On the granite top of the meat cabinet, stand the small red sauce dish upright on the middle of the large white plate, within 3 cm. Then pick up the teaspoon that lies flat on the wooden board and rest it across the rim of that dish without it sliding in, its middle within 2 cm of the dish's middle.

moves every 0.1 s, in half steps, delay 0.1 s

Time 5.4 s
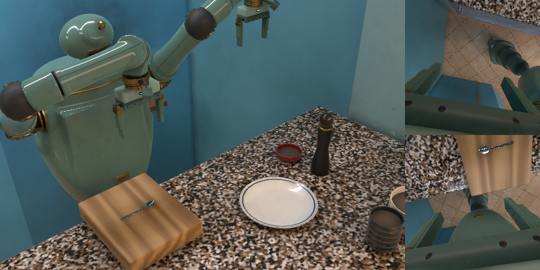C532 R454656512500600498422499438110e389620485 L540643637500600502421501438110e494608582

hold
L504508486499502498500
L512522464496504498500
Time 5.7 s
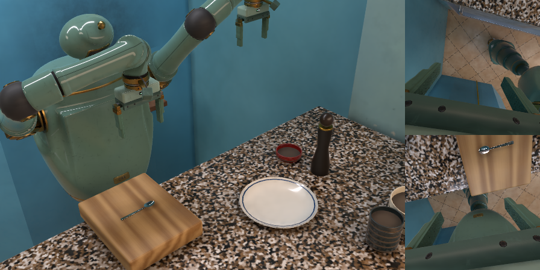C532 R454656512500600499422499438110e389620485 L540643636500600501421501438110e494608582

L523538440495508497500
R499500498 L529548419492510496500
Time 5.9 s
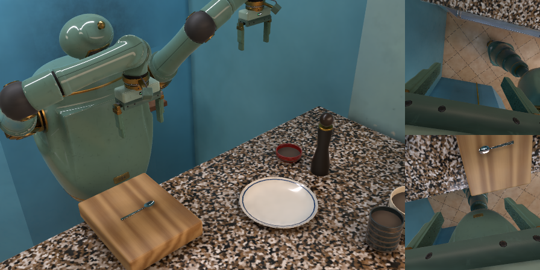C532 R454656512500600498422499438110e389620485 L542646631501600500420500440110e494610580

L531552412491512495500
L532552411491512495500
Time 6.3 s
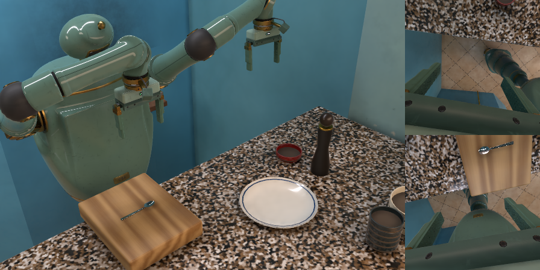C532 R454656512500600499422499438110e389620485 L549658611504600493415499447110e494620569

L532554413489512493500
L532552413491512495500e496544467
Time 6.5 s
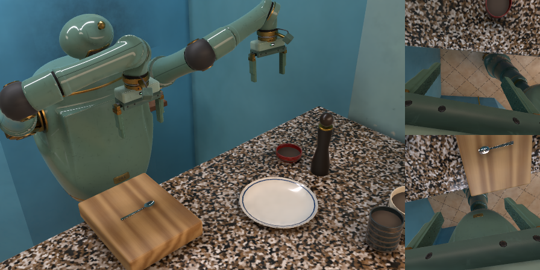C532 R454656512500600498422499438110e389620485 L552664602506599489413500451110e494626564

L531552412491512495500
L531554412489512493500
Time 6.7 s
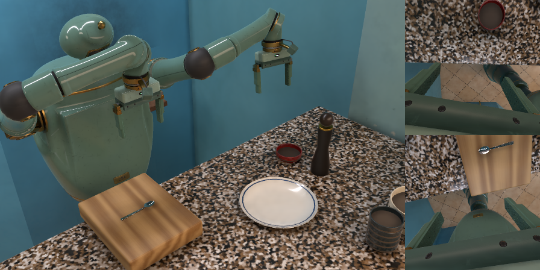C532 R454656512500600498422499438110e389620485 L556670592506599486411499455110e494631560

L532556413489512493500
L533556415491510495500
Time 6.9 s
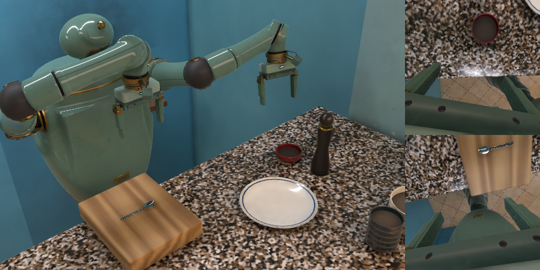C532 R454656512500600498422499438110e389620485 L559677582508598482409500459110e493637556

L530562418491510495500
L528568422489512493500
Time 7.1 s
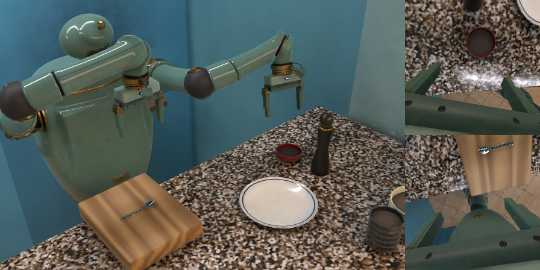C532 R454656512500600498422499438110e389620485 L563684572508597478407500463110e494644554

L524568435491510495500
L516566453493506495500
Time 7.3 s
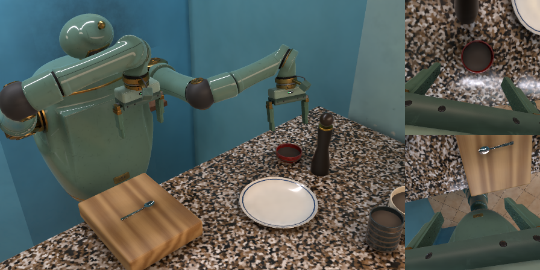C532 R454656512500600498422499438110e389620485 L566692564509596474406500467110e494652552

L510554471
L506536485
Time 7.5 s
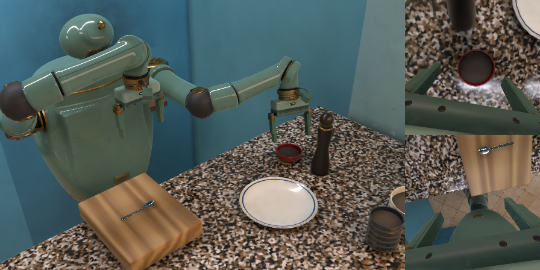C532 R454656512500600499422499438110e389620485 L567699559509596473405500469110e494659551

L502518493
L500506500
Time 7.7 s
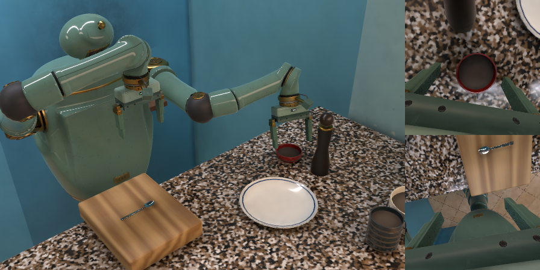C532 R454656512500600499422499438110e389620485 L568702558510596472405501469110e494663551

hold
hold
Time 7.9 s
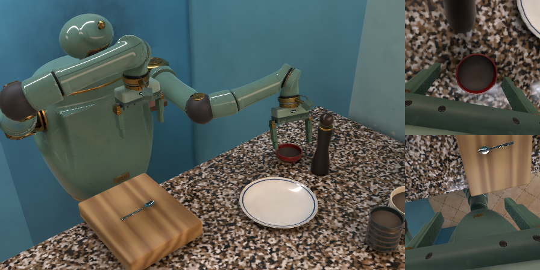C532 R454656512500600499422499438110e389620485 L568703558510596472405501469110e494663551

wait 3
L498498501
hold
hold
L493502498
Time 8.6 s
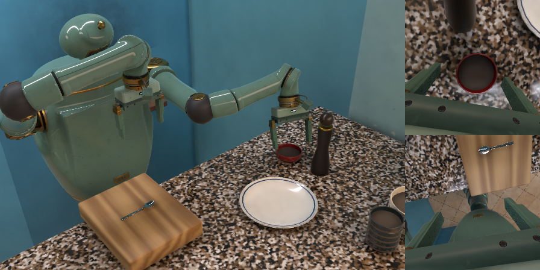C532 R454656512500600499422499438110e389620485 L568702558510596472405501469110e494663551

L488506495
L489514493e489504493
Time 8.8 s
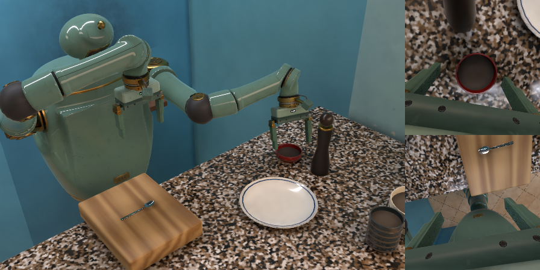C532 R454656512500600499422499438110e389620485 L567703558510596472405501469110e493663550

L495522494
L499530493
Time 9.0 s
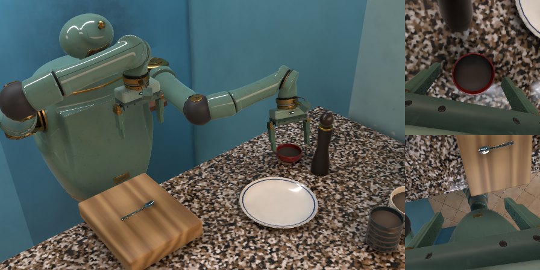C532 R454656512500600499422499438110e389620485 L566704557510596472405501469110e492664549

L502532493
L503522495
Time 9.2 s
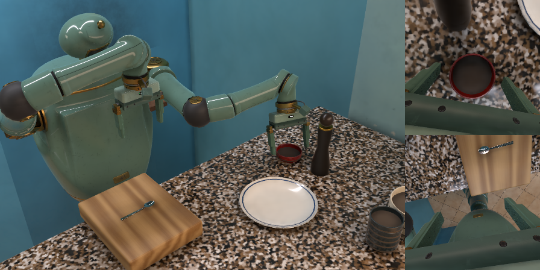C532 R454656512500600499422499438110e389620485 L566708556510596472405501469110e491666549

L500510497
hold
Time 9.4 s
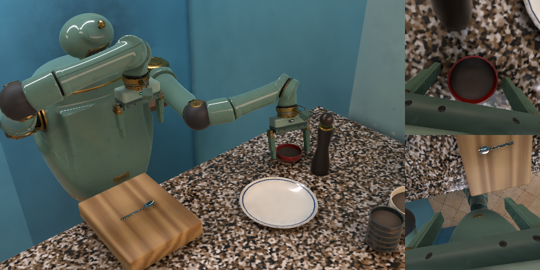C532 R454656512500600499422499438110e389620485 L566710555510596472405501469110e491669549

L498500501
L498500501500500500460
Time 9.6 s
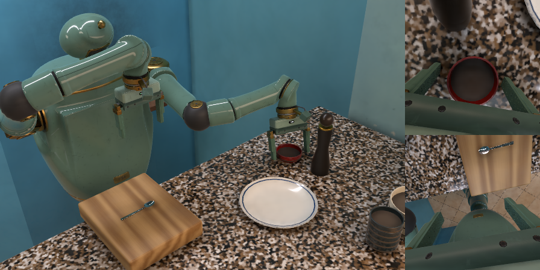C532 R454656512500600499422499438110e389620485 L566711555510596472405501469110e491669549

L500500500500500500460
L500498500500500500460
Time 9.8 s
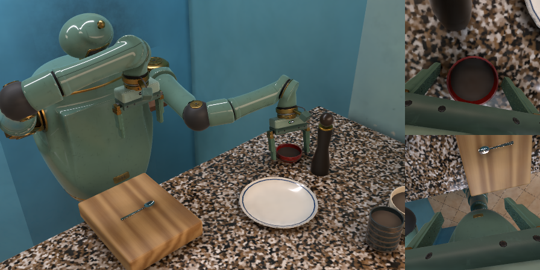C532 R454656512500600499422499438110e389620485 L566711555510596472405501469105e491669549

L498498501500500500460
L498498501500500500490
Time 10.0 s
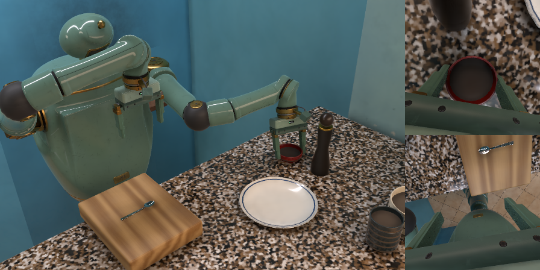C532 R454656512500600499422499438110e389620485 L566711555510596472405501469079e491669549

L498488501500500500490
L498474501500500500490
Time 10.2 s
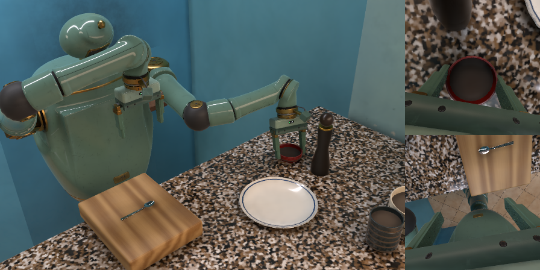C532 R454656512500600499422499438110e389620485 L566711555510596472405501469079e491669549

L498460501
L500456500
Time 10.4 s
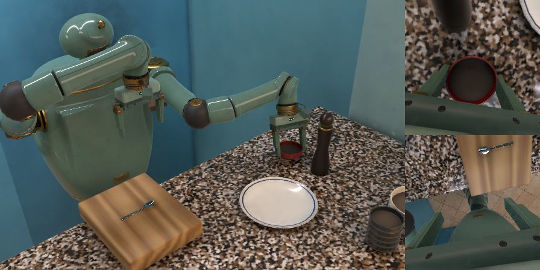C532 R454656512500600499422499438110e389620485 L566707555510596472405501469079e491667549

L500470500
hold
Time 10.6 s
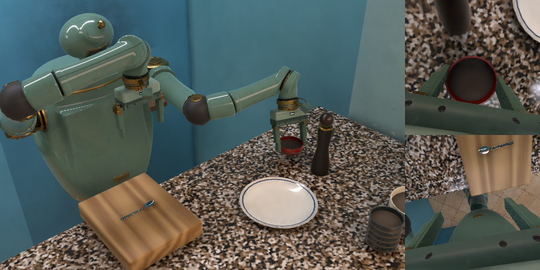C532 R454656512500600499422499438110e389620485 L566703555510596472405501469079e492664549

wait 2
L498498501
L496498498
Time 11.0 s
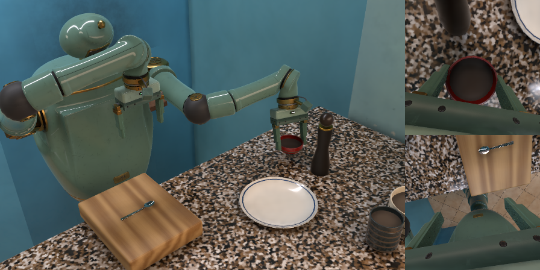C532 R454656512500600499422499438110e389620485 L566702555510596472405501469079e492663550

L486498483500504500500
L472498463500508500500
